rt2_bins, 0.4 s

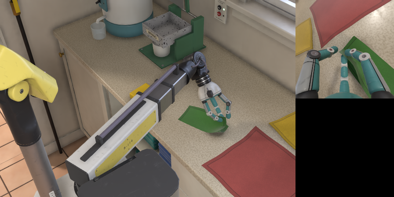R 71 -566 950, -69 -1 -72, 63 49 -61, 15, tips 0 -28 147, 8 4 146, -8 3 146. Camera -737 270 2114, 63 -39 -67, -57 -82 -6

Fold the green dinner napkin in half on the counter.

0 125 125 122 133 119 128 234 128 128 128 128 128 128 128 128 128
